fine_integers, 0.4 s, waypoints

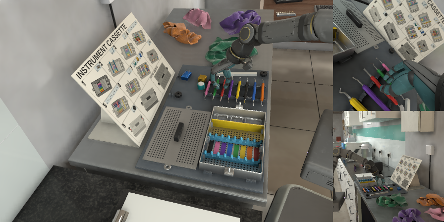R 511 59 45, -9 -3 -100, 95 31 -10, 14, tips 12 25 105, 18 52 105, 4 52 105. Base. Camera 189 779 642, 48 -57 -67, -82 -56 -11
51102,5873,4476,-18075,-24978,1219,1430,1231,2537,10468,1806,5214,10491,393,5241,10466,0,0,0

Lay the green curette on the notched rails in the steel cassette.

53637,5038,4539,-18853,-26130,-1795,1420,1237,2594,10468,1804,5221,10490,396,5210,10460,7,-3,0
